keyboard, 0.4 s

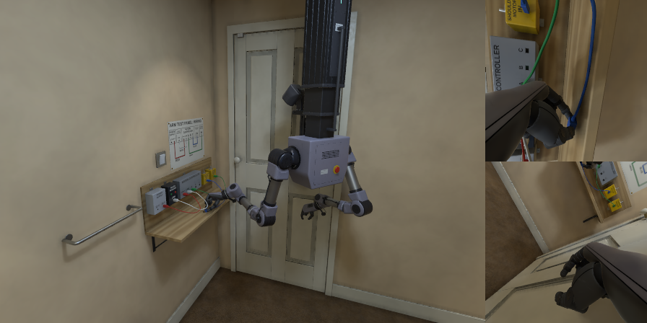R 463 855 1734, -2 90 43, -98 -11 17, 15, tips 14 25 124, 22 67 126, 5 43 74, -11 40 66, -27 38 59. L -234 694 1539, -57 67 -48, 74 16 -65, 3, tips 13 -32 124, 21 -57 125, 5 -43 67, -11 -40 59, -27 -38 54. Base. Camera 1532, 0 24 97, 100 0 0

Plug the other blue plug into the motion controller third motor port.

R> x1 L> a1 r36 i1 e7 x3 middle 0 0 -2 ring 0 -1 -3 little 0 -1 -3
